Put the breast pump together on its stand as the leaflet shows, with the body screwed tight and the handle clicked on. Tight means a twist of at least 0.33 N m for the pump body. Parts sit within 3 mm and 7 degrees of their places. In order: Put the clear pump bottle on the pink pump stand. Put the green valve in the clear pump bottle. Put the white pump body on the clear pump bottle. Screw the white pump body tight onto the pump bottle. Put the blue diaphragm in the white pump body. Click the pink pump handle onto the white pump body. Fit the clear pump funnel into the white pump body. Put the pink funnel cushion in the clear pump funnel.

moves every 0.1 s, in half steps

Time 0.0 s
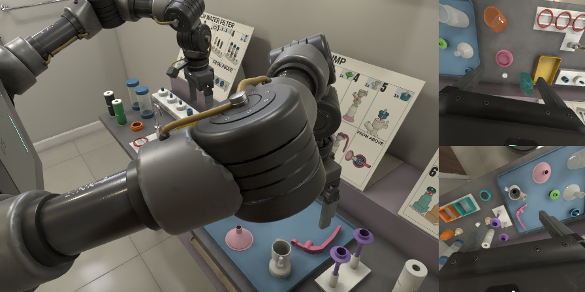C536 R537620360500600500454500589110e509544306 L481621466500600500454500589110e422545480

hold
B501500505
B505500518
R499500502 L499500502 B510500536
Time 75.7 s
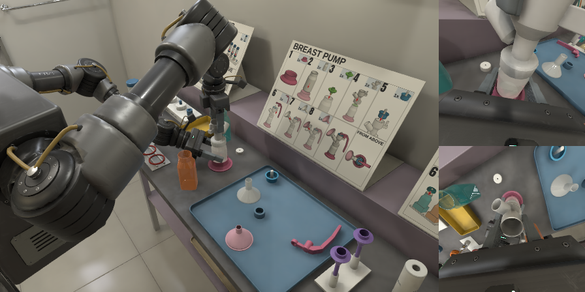C536 R492639464500600500540500408042e492546404 L496665463592537486484501401055e385604497

hold
L498500499500500500495
hold
L500500500500500500495
L500500500
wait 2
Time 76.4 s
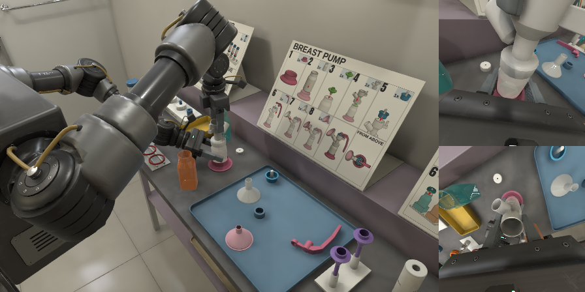C536 R492639464500600500540500408042e492546404 L496665463592537486484501401051e385604497

R500500500500516500500
R500502500500530500500
R500502500500538500500
R501502498502540501500
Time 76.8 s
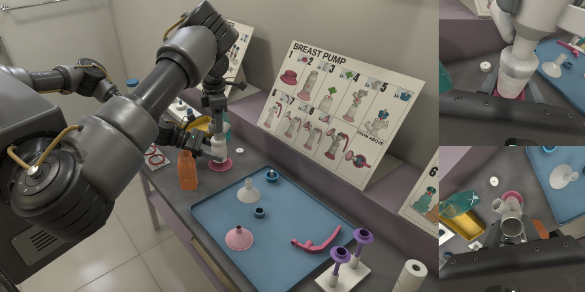C536 R492639464500600500522500402042e492547404 L496665463592537486484501401051e385604497

R501502498502542501500
R500502500500540500500
R500502500500540500500
R499502502500540500500
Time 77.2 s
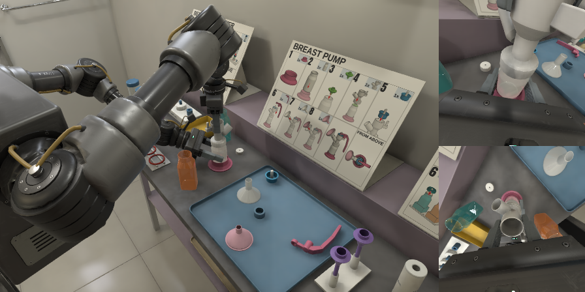C536 R492639463500600500495500400042e494549404 L496665463592537486484501401051e385604497

R500502500500540500500
R500502500500540500500
R500502500500540500500
R500502500500540500500
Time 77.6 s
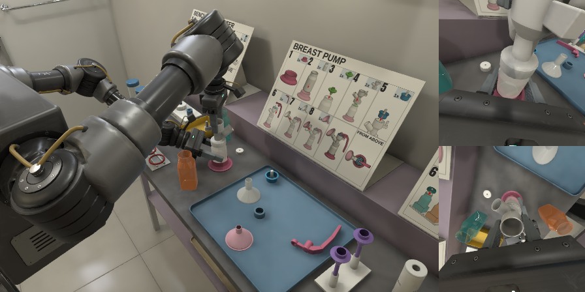C536 R492639463500600500468500405042e495551404 L496665463592537486484501401051e385604497

R500502500500540500500
R500502500500540500500
R500502500500540500500
R500502500500540500500
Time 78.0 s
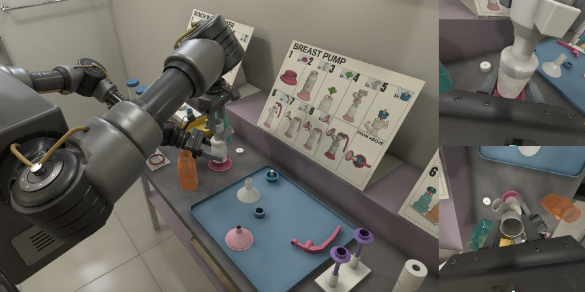C536 R492639463500600500444500417042e495553404 L496665463592537486484501401051e385604497

R502502501500540500500e500502500
R502502501500540500500
R502502501500540500500
R500502500500540500500e500500500 L500500500500500500500
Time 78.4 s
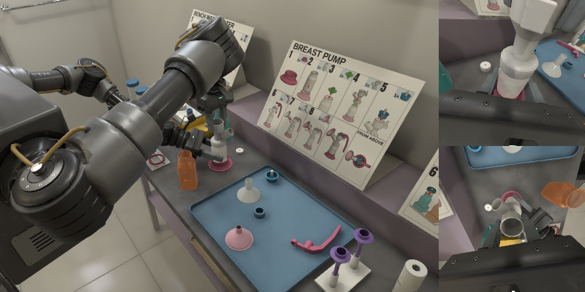C536 R492639463500600500424500435042e496554404 L496665463592537486484500401051e385604497

R503502500500540500500
R501502498500538500500e498492499
R502502501500524500500
hold
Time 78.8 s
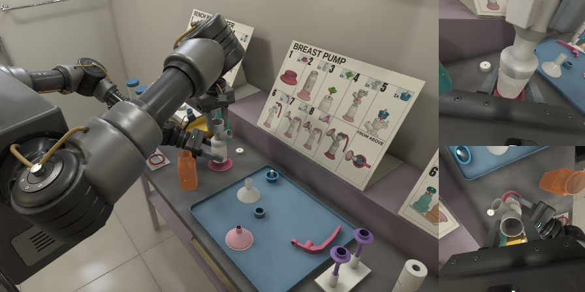C536 R492639463500600500413500451042e495553404 L496665463591538485484500401051e386604497

hold
hold
R500502500501508498500
R500502500501516498500
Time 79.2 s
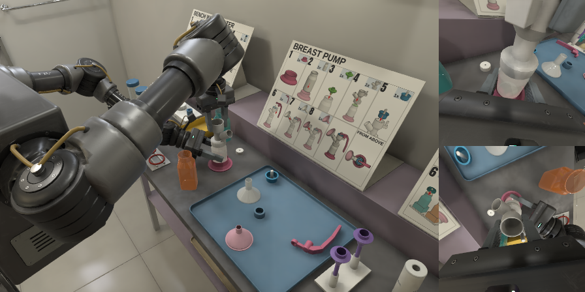C536 R492639463500600500411500454042e495553404 L496665463592537485484501401051e385604497

R502502501500520500500
R502502501500520500500
R502502501500520500500
R502502501500522500500e501500498
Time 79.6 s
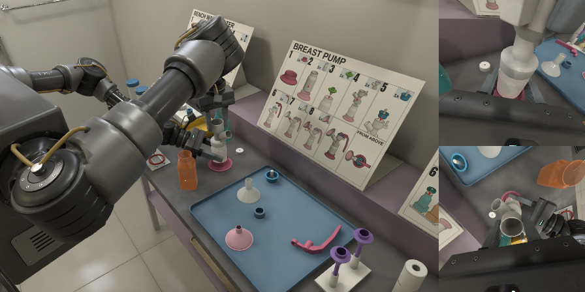C536 R492639463500600500407500463042e495554404 L496665463591538484483500402051e385604497

R502502501500522500500
R502500501500520500500e497494500
R502500501501516498500
hold
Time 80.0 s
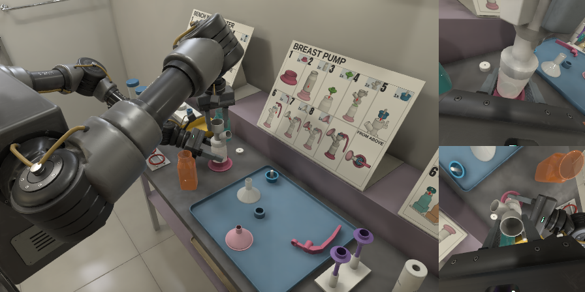C536 R492639463500600500404500473042e495553404 L496665463591538484483500402051e386604497

hold
hold
R502502501500508500500
R502502501500512500500
R500502500500514500500
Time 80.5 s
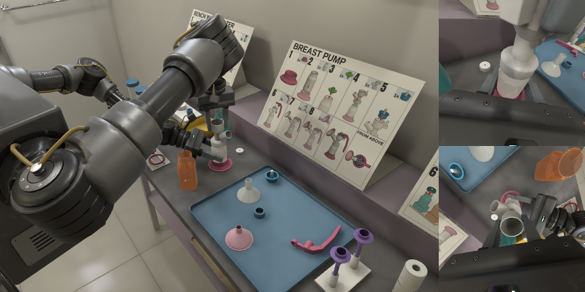C536 R492639464500600500403500476042e495553404 L496665463591538484483500401051e386604497

R501502498500514500500
R501502498500516500500
R503502500500514500500
R502502501500510500500
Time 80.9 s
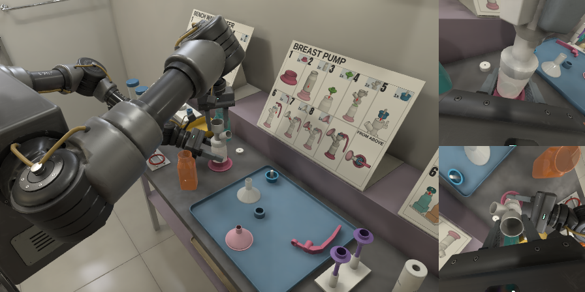C536 R492639463500600500401500484042e496554404 L496665463591538485483500401051e386604497

hold
hold
R500502500501508498500
R500502500501514498500
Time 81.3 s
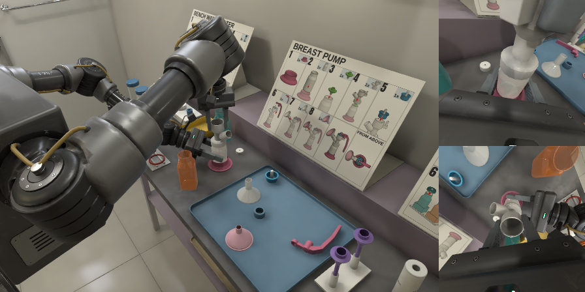C536 R492639463500600500401500487041e496554404 L496665463591538485484500401051e386604497

R502502501500518500500
R502500501500518500500e496494502
R502500501500520500500
R501502498500520500500
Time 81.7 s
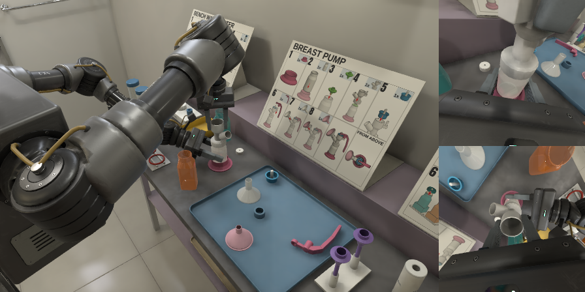C536 R492639464500600500400500496041e495553404 L496665463591538484482500402052e386604497

R503500500500520500500e496496502
R503500500500520500500
R502500501498520499500
R500500500500520497500
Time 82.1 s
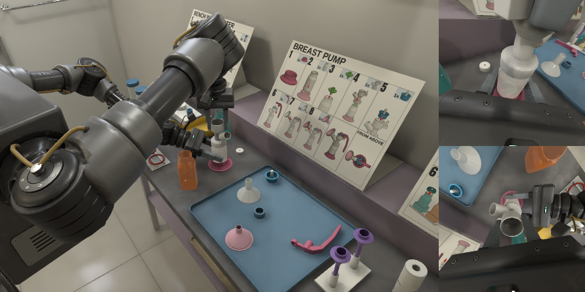C536 R492639463500600500400500507041e495553404 L496665463591537484483500401052e385604497

hold
R500500500
hold
R502500501500504500500
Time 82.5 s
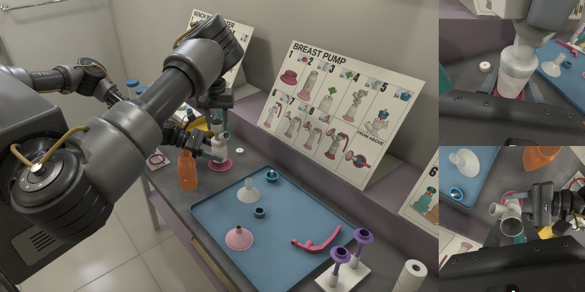C536 R492639464501600500401501511041e495553404 L496665463591538484483500401051e385604497

hold
hold
R500500500500500500500
R500498500500496500519
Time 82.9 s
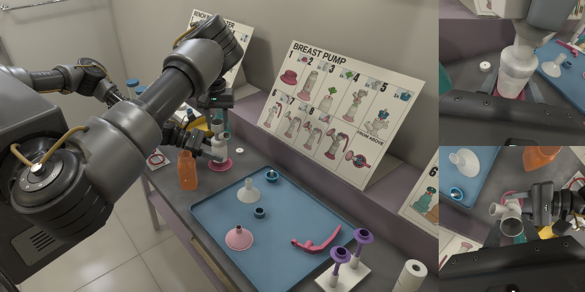C536 R492639464500600499401500511041e495553404 L496665463591538485484500401051e385604497

hold
hold
hold
hold
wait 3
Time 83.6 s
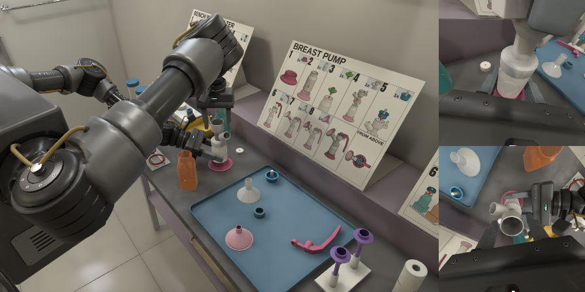C536 R492639464500600499400500510060e495553404 L496665463592537486484500401051e385604497

R498486499
R501472498
R505456497500502500500e498466490
R511452493500506500495e499458486
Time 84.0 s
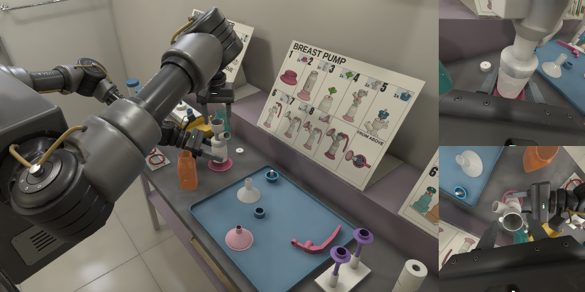C536 R493633463500600499401500511060e495550403 L496665463592537486484500401051e385604497

R522458487500514500500e509462479
R535474480500522500489
R549490473500528500500
R557500469500532500495
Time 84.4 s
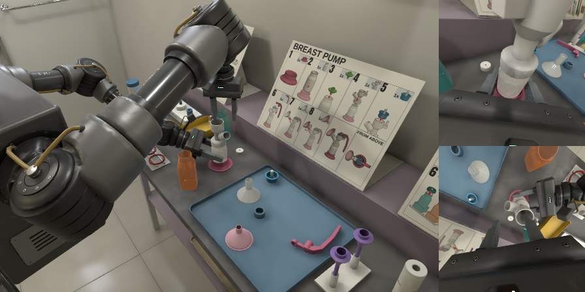C536 R498629460501600500403501523049e498545399 L496665463592537486484501401051e385604497

R559506466500534500500
R561510465500536500495
R559514466500534500500
R559522466500534500496
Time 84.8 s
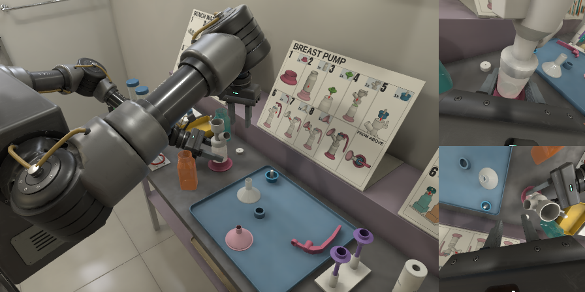C536 R511631452500600500412500547035e507547393 L496665463592537486484501401051e385604497

R557532466500530500500
R555544462500528500496
R554552464500526500500e538532470
R554556464500526500496e536532470
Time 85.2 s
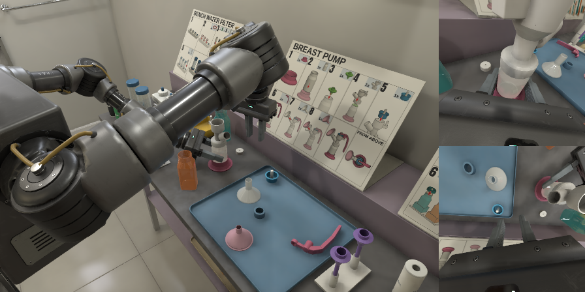C536 R522640445500600500423500563027e514553387 L496665463592538486484501401051e385604497

R551558467500524500500
R550558471500522500500
R542562478500518500500
R533566483501512498500
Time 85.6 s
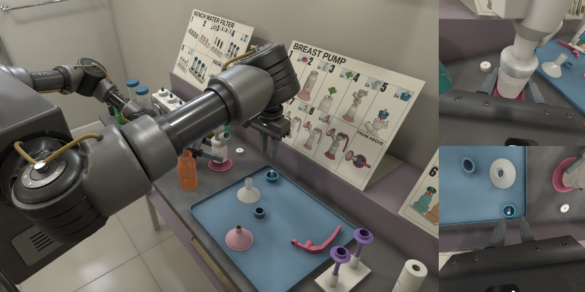C536 R531651440500600499432500573027e520561383 L496665463592538486484501401051e385604497

R520566491501506498500
R514558499
R509544502
R503530503
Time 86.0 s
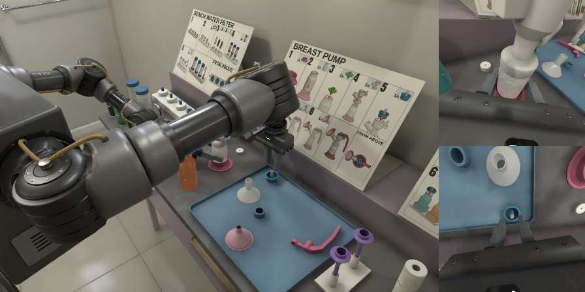C536 R533662439500600500433500575027e520569384 L496665463592537486484500401051e385604497

R502516501
hold
hold
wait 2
R498508499
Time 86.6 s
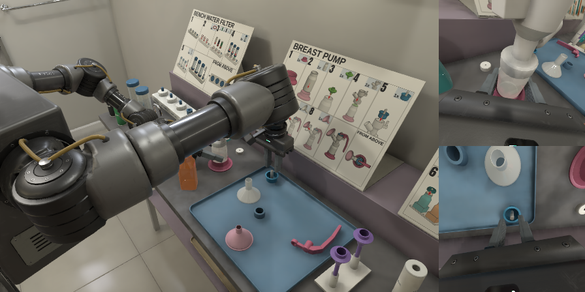C536 R534663440500600500433500575027e520570384 L496665463592537486484501401051e385604497

R497518497500500500497
R497524497
R497522500
R499522502
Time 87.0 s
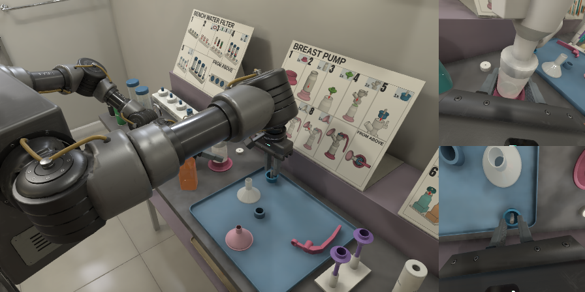C536 R533667439500600500433500575024e520573384 L496665463592538486484501401051e385604497

R500522500
R500514500
hold
hold
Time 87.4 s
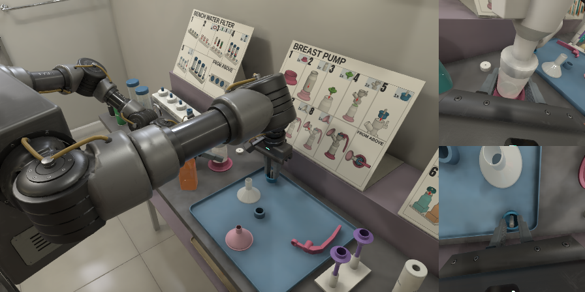C536 R533670440500600500433500575024e520575385 L496665463592537486484501401051e385604497

hold
R500500500500502500476
hold
hold
hold
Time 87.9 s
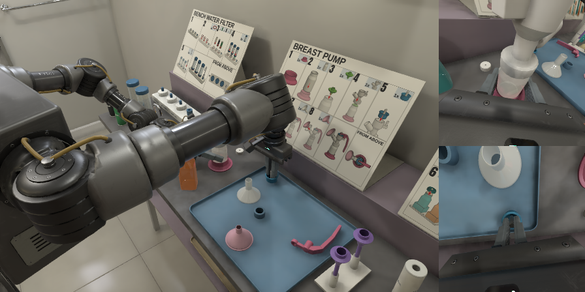C536 R533670440500600500434500575008e520575385 L496665463592537486484501401051e385604497

hold
hold
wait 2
R500486500e502480501
R498468499e504472495
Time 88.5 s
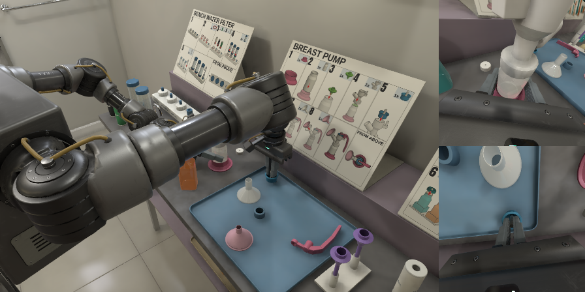C536 R533669440500600500434500575008e520574385 L496665463592538486484500401051e385604497

R497446500500498500500e502460494
R494432498
R489422501500492500500
R481420505499486502500
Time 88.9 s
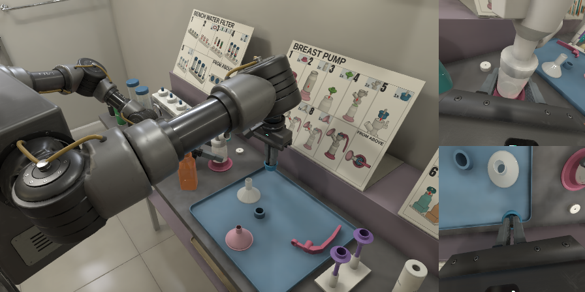C536 R531656440500600500431500573008e521566383 L496665463592537486484501401051e385604497

R471422513499476502500
R468424520500470500500
R462428523500466500500
R461426525500464500500e469442518
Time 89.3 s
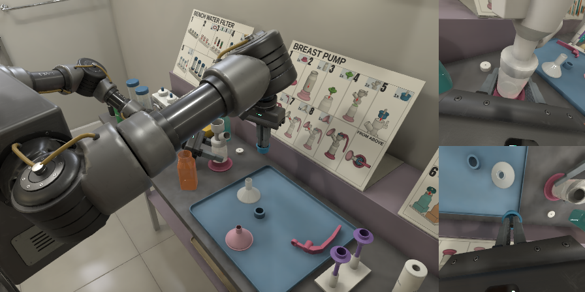C536 R525641443500600500418500558008e518556384 L496665463592537486484500401051e385604497

R458430525500464500500
R455434525500462500500
R453446526500462500500
R450456529500462500500
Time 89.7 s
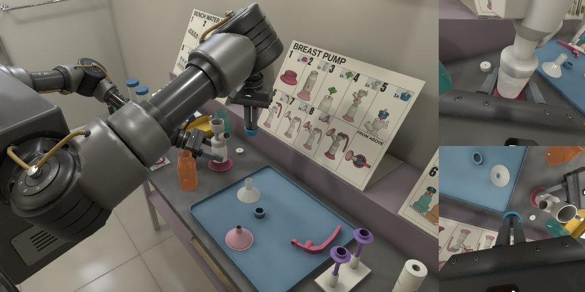C536 R516629448500600500406500535008e511546388 L496665463592537486484501401051e385604497

R449468530500464500500
R446476533499464502500
R445480532499464502500
R443482531500462500500
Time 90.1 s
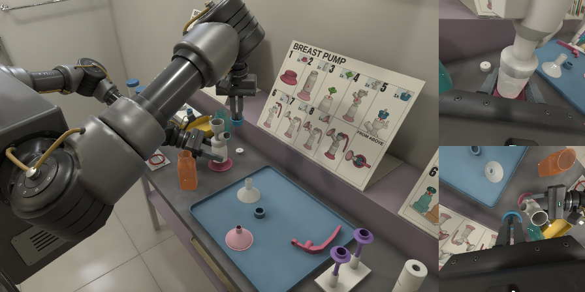C536 R506624455500600500401500511008e504542393 L496665463592537486484500401051e385604497

R444480529501462498500
R444482529500462500500
R449488530500464500500e453484526
R454496527500466500500
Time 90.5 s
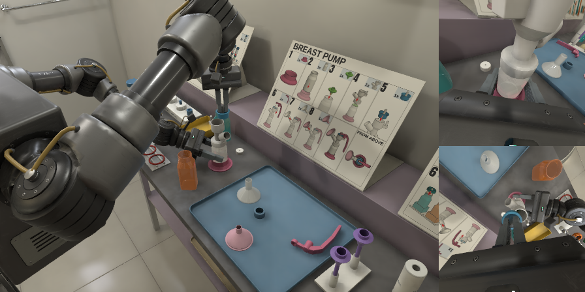C536 R497621460500600500401500489008e495539398 L496665463592537486484501401051e385604497

R465508520500470500500
R476520514500476500500
R489526507500484500500
R497526503500490500500
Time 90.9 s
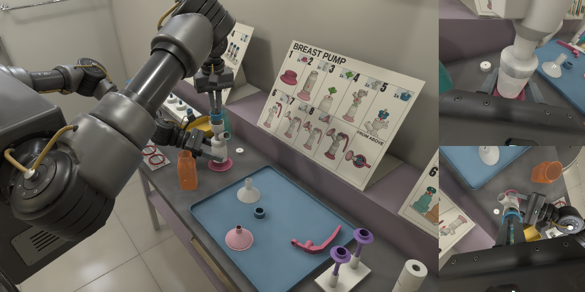C536 R492625463500600500404500471008e491540402 L496665463592538486484501401051e385604497

hold
R501506498502498501500
hold
hold
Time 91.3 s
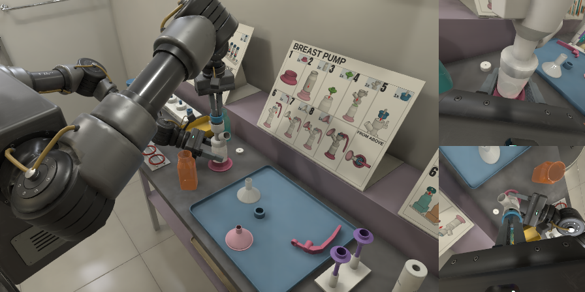C536 R492626463500600500405500470008e492541401 L496665463592537486484501401051e385604497

hold
R500502500
hold
R500506500498500499500
R500506500
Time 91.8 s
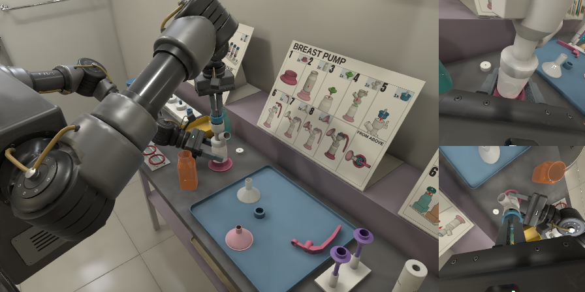C536 R492627463500600500405500470008e492541402 L496665463592537486484501401051e385604497

R502508501
R502508501
R502510501
R500508500
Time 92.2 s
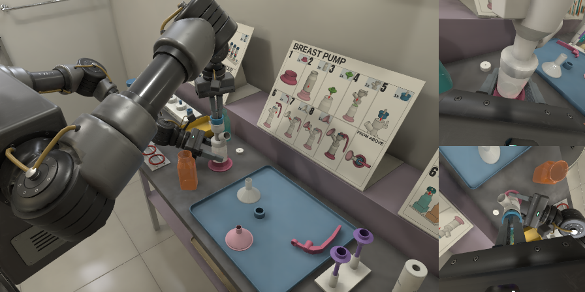C536 R492629463500600499405500470008e492543402 L496665463592537486484500401051e385604497

R500506500
hold
hold
hold
R500502500
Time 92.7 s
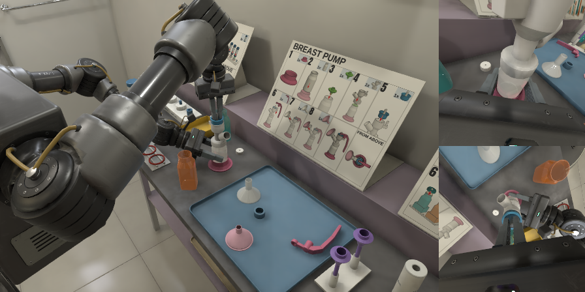C536 R492629463500600500405500470008e492543403 L496665463592537486484500401051e385604497

R500504500
R500506500
R500508500
R500510500
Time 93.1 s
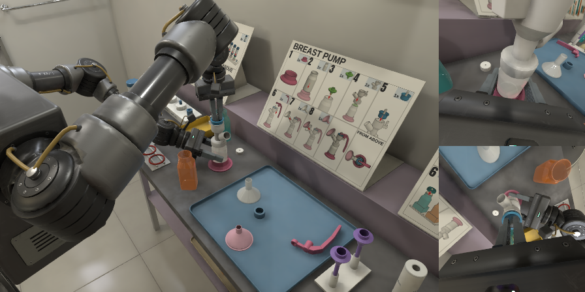C536 R492631463500600500405500470008e492544403 L496665463592537486484501401051e385604497

R501510498
R501510498
R501510498
R500510500
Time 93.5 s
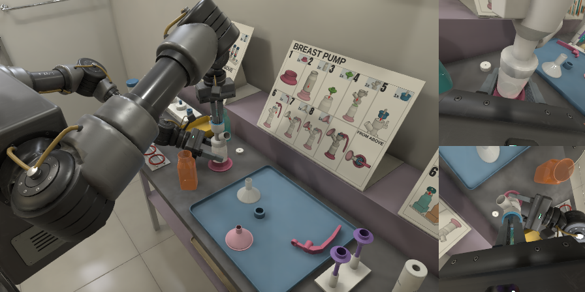C536 R492633463500600500405500470008e493545403 L496665463592537486484500401051e385604497

R500508500
R498508499
R498510499
hold
R500510500
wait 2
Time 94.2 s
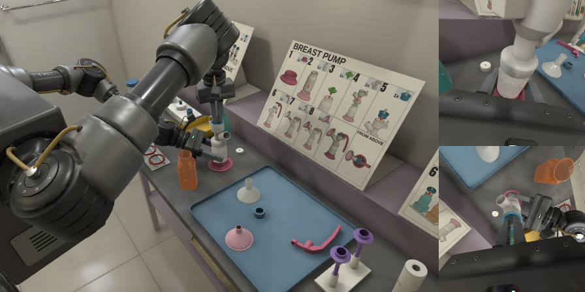C536 R492633463500600500405500470008e493545403 L496665463592537486484500401051e385604497

R500508500
R500506500
R500502500
R500500500
R500498500
R500496500
hold
R500496500
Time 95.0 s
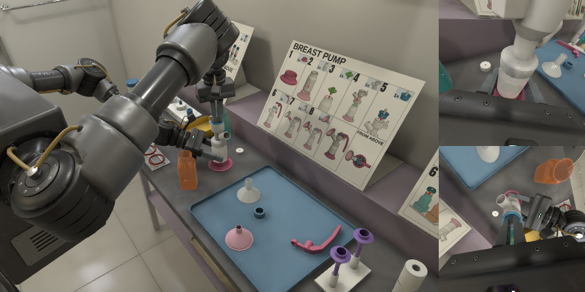C536 R492632463500600500405500470008e493545403 L496665463592537486484500401051e385604497

hold
hold
hold
R500494500
R499488502
